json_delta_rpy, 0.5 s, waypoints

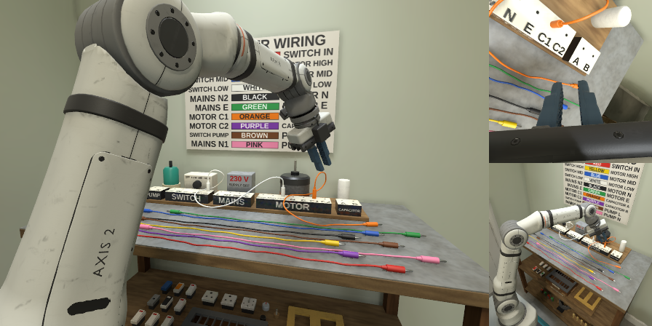R 601 -268 162, 35 -36 -86, 54 -68 50, 17. Camera -55 -208 248, 97 22 -14, 22 -97 0

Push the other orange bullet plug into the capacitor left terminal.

{"arm": {"position": {"x": -6.6, "y": -49.0, "z": -24.9}, "rotation": {"roll": -10.8, "pitch": 22.2, "yaw": 20.6}}}
